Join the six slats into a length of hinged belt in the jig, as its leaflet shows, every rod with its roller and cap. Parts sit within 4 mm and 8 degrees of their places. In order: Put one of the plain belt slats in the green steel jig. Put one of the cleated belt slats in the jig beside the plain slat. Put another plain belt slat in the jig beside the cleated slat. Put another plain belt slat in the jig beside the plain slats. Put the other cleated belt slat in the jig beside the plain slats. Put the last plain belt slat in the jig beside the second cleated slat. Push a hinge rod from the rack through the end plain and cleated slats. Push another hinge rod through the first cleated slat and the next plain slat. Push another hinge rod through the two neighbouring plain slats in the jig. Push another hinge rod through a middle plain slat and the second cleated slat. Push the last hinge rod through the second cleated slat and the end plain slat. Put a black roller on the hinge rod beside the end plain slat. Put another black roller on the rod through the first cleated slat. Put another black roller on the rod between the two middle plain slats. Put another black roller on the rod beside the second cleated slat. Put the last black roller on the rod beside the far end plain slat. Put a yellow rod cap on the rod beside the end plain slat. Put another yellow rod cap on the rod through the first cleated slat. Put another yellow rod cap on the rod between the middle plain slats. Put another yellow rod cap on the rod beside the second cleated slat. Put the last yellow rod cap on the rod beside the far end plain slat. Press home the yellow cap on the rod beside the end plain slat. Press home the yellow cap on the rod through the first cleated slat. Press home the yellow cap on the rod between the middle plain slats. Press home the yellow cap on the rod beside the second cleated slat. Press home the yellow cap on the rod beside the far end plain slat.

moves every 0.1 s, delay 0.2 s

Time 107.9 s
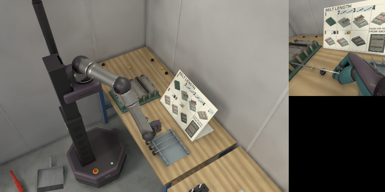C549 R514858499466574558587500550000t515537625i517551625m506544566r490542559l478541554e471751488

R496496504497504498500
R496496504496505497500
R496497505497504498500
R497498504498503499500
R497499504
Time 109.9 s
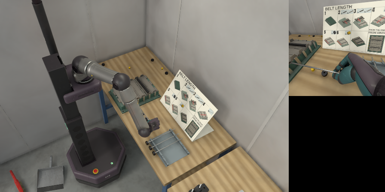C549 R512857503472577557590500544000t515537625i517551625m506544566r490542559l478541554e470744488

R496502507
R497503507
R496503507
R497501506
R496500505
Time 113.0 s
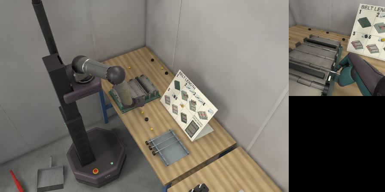C549 R487858547479588542589500545005t515530624i516558627m506544568r490541560l478541555e464730487

R499497500i500499500m500500502
R499492499t500502500r500500502l500500502
R499485497l500500502
R500478494m500500501r500500502
R502478487r500501501
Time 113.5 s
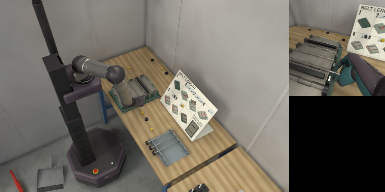C549 R487857547479588542589500545004t515533624i515561625m507544573r490540565l479539558e464729488

R506484478e492482504
R508497474
R507509475
R502517484
R497519495
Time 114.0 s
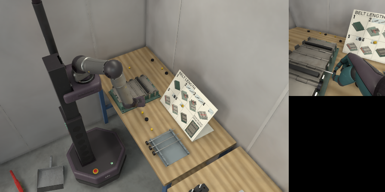C549 R489851539479588542589500545004t515533624i515561625m507543574r490540566l478539560e461721490

R493515506
R490508514
R489502517
R489500516
R491500513i500499500e496504493
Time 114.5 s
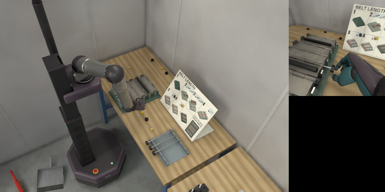C549 R488857539479588542589500545004t515533624i515561625m507543574r490540566l478539560e462728487

R492500512e497504494
R494499510
R495499508
R496499506
hold
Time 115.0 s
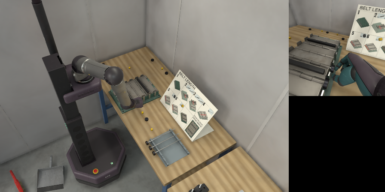C549 R485857544479588542589500545004t515533624i516560625m507543574r490540566l478539560e461729485

hold
hold
R501497497t500498500i500502500
R505495490i500503500
R511491478500503500500
R516490466500507500500i500501500
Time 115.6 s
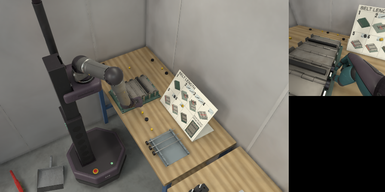C549 R485857545479588542590501545004t515533624i516561625m507543574r490540566l478539560e461729485

R519492452500516500500e483490490
R522495441500523499500e477495481
R522498434500529500500e473500476
R523500431500532499500
R522501431500534500500
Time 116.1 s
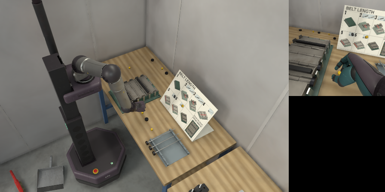C549 R491854530485588545595500531006t515531624i516562625m507543574r490540566l478539560e457725484

R522501431500534500500
R523500431500534500500
R523500431500534499500e485505488
R524500432500534499500e489505490
R523500432500534499500
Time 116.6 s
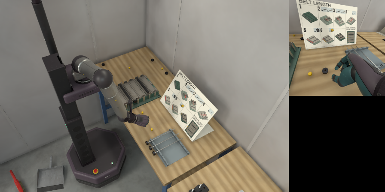C549 R502854501507588547599501485006t515531624i516562625m507543574r490540566l478539560e448725476

R523500433500534500500
R523501434499533500500
R522501438499532500500
R521500444499529500500
R518500452499525500500
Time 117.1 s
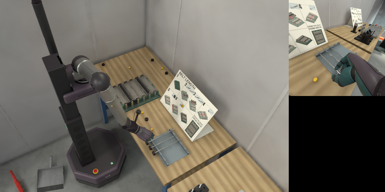C549 R513854472529587539580500440006t515531624i516562625m507543574r490540566l478539560e446728473

R516499460500521500500
R511500471500516500500
R508499481499511500500
R504500490499506500500
hold
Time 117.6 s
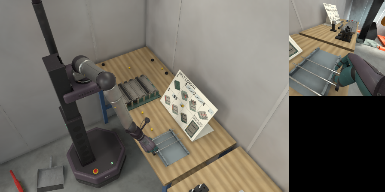C549 R520854451541587527554501416006t515531624i516562625m507543574r490540566l478539560e452730477

hold
hold
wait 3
R499502501
R499506501
R499514500
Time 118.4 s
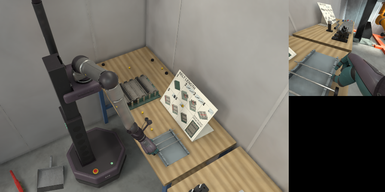C549 R522855449542588524550500413006t515531624i516562625m507543574r490540566l478539560e455730478

R499519500
R499523500
R499522501t500505500i500496500
R499518501
R499512501t500505500i500496500
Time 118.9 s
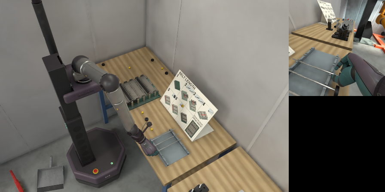C549 R522860448542588524550500413006t515531624i516562625m507543574r490540566l478539560e456736477

Rt500505500i500495500
Rt500504500
Rt500504500i501495500
R499500500t500501500
Rt501505498i501495498m500500499r500500499l500500499
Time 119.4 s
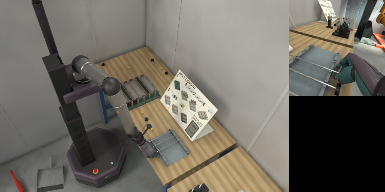C549 R522866449542588524550500413000t515538625i516556626m507543574r490540566l478539560e457740477

Rm500500497r500500497l501500497
Rt501508498i501494498
Rm500500497r500500497
R499498501502500497500t500506499m500500497r500500497l500500498
R499497500503500494500i501493498m500500497
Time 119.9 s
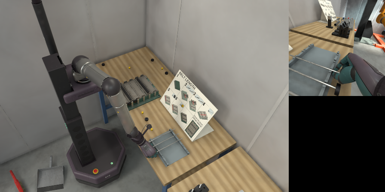C549 R522866449542588524550500413000t515539624i516555625m507544572r490540563l479539557e457741477

R498497500506500489500m500500497r500501498l500501498
R497494499508500486500r500501498
R497490499508500486500
R497484500507500488500
R498477502505498492500
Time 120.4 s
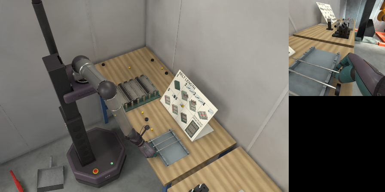C549 R522865449550582529550500413000t515539625i516555626m507544568r490541560l479540555e451743471

R499473505503496495500
R501475513501489498500
R502483523500482499500t502507498m500501499r500501499l500501499
R503491532500473499500
R504497538500468500500e498505498
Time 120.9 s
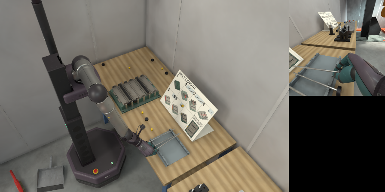C549 R521856450557573536553500415000t514539625i516554626m507544567r490541559l479540554e440741466

R503501542500465500500e514504506
R504503545500463500500e528504513
R503503546500463500500e534505517
R504503546500463501500e535508518
R503503546500463501500e537510521
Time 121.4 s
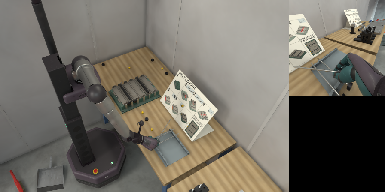C549 R523855466537574557584499446000t514539625i516555626m507545566r490542559l478541553e441742466

R504503546500463501500e537512523
R504503547500463500500e537514525
R505502546500464500500e535515526
R504502545500466500500e532515526
R503501542500468500500t503507498e529517524
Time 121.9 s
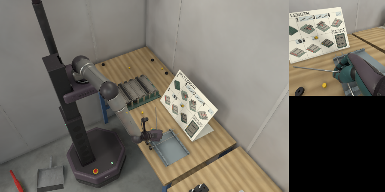C549 R524856485503574567600500496000t514539625i516555626m507545566r490542559l478541553e456746474

R503501537500472500500
R502501530500476500500
R502500522500482500500
R500500516500488500500
R500499509500493500500
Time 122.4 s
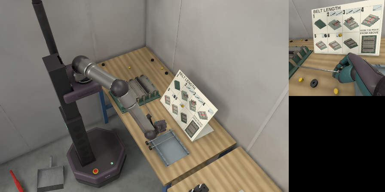C549 R524857502473574561592500540000t515539625i516555626m507545566r490542559l478541553e468752484

hold
R499499502
hold
hold
R498498501501502500500
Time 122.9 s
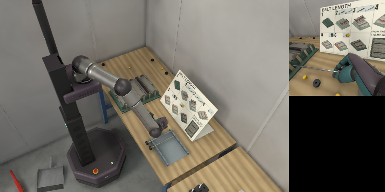C549 R525858506466574558587500550000t515539625i516555626m507545566r490542559l478541553e471754488

R498497501502503501500
R496497501502505501500
R496497502503505502500
R496497503502505501500
R496498504
hold
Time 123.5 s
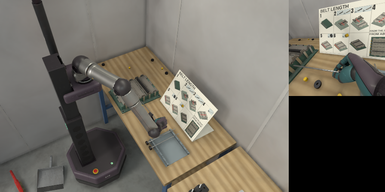C549 R524857506468573561589500546000t515539625i516555626m507545566r490542559l478541553e470753487

R497499503
hold
hold
hold
hold
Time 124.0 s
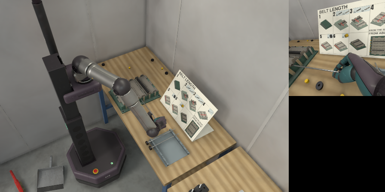C549 R523857507469572563590500544000t515539625i516555626m507545566r490542559l478541553e470752486

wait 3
R498499502
R497499503
R496498506
R496498507
R496499509
R496501509
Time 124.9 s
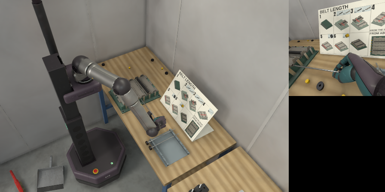C549 R523857508469572562590500544000t515539625i516555626m507545566r490542559l478541553e470751487

R496502509e499499499
R496502508e499501498
R496501507
R496500506
hold
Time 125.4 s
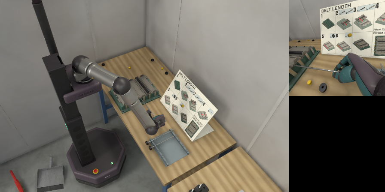C549 R522858512469572562590501544000t515539625i516555626m507545566r490542559l478541553e470750487

hold
hold
hold
R496499505499500500500
R492499512498500499500
R486498522496500498500
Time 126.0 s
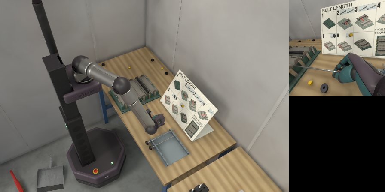C549 R521858513469572562590500544000t515539625i516555626m507545566r490542559l478541553e470749487

R482498529495500497500
R479498533494500497500e495476501
R478498534494500497500e494478500
R478498535494500497500e493480499
R478497534494500497500e494482500
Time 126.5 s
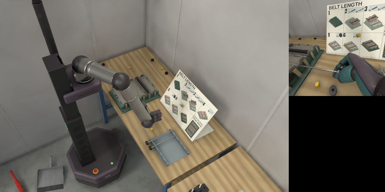C549 R515858523471576558590500544000t515539625i517554626m507545566r490542559l478541553e469743488

R478498535494500497500e493486498
R478497535494500497500
R478498536494500497500
R478497535493499497500
R478498536494499497500e487502485
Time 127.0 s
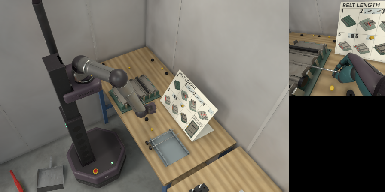C549 R507858537475582551590501543000t516540625i517554626m507545566r490542559l478541553e466736487

R478498534494500497500t502505498i501496499e483508479
R481498529495500497500t501502500i500499500
R485498522496500498500t500499500i500501500
R491498514t500497500i500503499
R495499507499500499500t500495499i500504499
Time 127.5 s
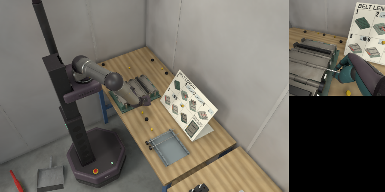C549 R499858550478587543590501544000t516539625i516555626m507545566r490542559l478541553e461736481

Rt500494499i499506499m500500502r500499503l500500502
Ri499504500m500501503r500499505l500500503
Rt499498500i499502500m500499506l500498505
Rm500498504r500499504l501498503
R499496500i500499500m499499504r500500502l501499503
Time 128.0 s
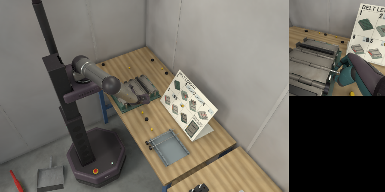C549 R498858553479588542590500544005t515533624i516561625m507545568r490541562l478541556e458739477

R500491499t500501500r500500502
R501485497m500500502l500500501
R502479494
R505480487m500500501
R509486477
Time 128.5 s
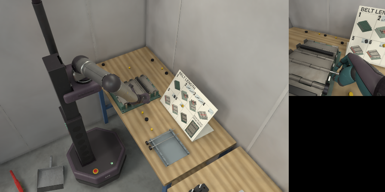C549 R498855552479588542590500544003t515533624i516560625m506543574r490541566l479539559e458736479

R510498474e506486513
R507510476e506501505
R501517485e504514496
R496518496e502519492
R492513507e498518489
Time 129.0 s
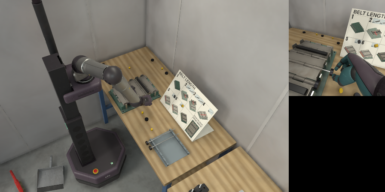C549 R501852544479588542590500544003t515533624i516560625m506543574r490541566l479539559e460728485

R489507516e495515489
R488503518e493512488
R489500517e492511489
R491499514e492509489
R492499512e493510491
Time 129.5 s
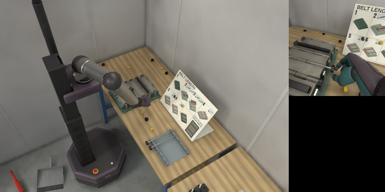C549 R498857547479588542590500544003t515533624i516560625m506543574r490541566l479539559e459734481

R493499511e493509490
R494500508e494508492
R496500506e496506494
Re497504496
hold
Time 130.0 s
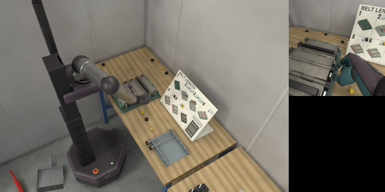C549 R496857551479588542590500544003t515533624i516560625m506543574r490541566l479539559e456738477

hold
hold
R501496497t500498500i499502500
R505493491
R509484484i499503500
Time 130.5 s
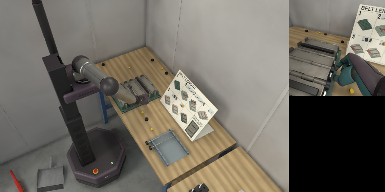C549 R496857551479588542590500544003t515533624i516560625m506543574r490541566l479539559e455739475

R511476480i500501500
R509463484
R505453491e492447527
R501445497e485444528
R499444500e481445530
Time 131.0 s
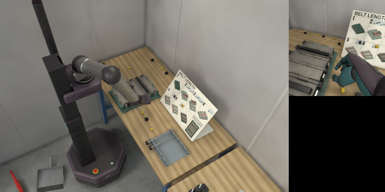C549 R499848545479588542590500544006t515532624i515562625m506544574r490541566l479539559e458726484

R498450500e483452529
R498462501e486464524
R499477500e491479515
R499489500
hold
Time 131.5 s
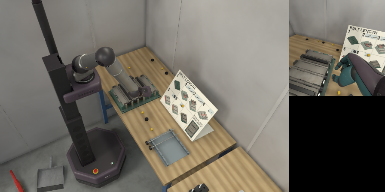C549 R499828545479588542590500544006t515532624i516562625m506544574r490541566l479539559e452705495

hold
hold
B500499500
B500490500
B500475500
B500461500
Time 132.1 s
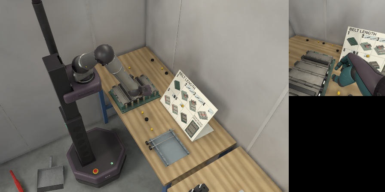C549 R499826545479588542590500544006t515532624i516562625m506544574r490541566l479539559e451703497

B500456500
B500461500
B500476500
hold
hold
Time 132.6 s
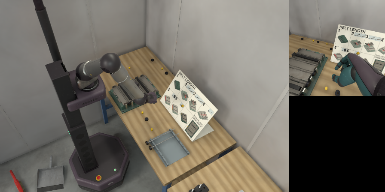C549 R509826527479588542590500544006t515532624i516562625m506544574r490541566l479539559e459703482

hold
hold
hold
R500500499
hold
